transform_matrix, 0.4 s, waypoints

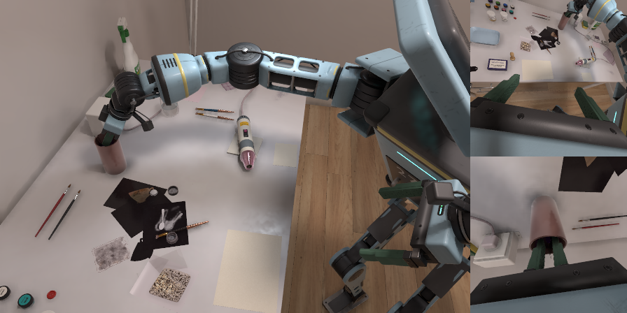R 657 -677 872, 39 -30 -87, 59 81 -1, 16. L 396 35 1105, 27 -69 -67, -86 -49 16, 110. Camera 776 191 1601, -38 -59 -71, -84 55 0
right matrix: -0.708 0.586 0.395 0.657 0.503 0.810 -0.301 -0.677 -0.496 -0.014 -0.868 0.872; gripper: 0.016
left matrix: 0.435 -0.859 0.271 0.396 -0.534 -0.488 -0.690 0.035 0.725 0.156 -0.671 1.105; gripper: 0.110

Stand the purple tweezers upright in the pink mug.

right matrix: -0.696 0.607 0.383 0.621 0.533 0.794 -0.291 -0.654 -0.481 0.002 -0.877 0.935; gripper: 0.045
left matrix: 0.435 -0.858 0.271 0.396 -0.534 -0.489 -0.690 0.035 0.725 0.156 -0.671 1.105
